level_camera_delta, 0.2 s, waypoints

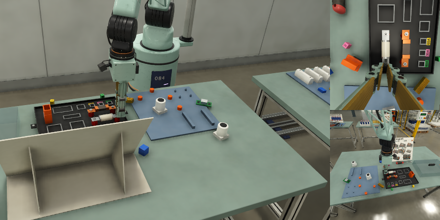R -103 761 1100, 0 100 0, -26 0 96, 13. Base. Camera 1617, 5 56 83, 100 -10 0

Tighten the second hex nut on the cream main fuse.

R497500505500458500500
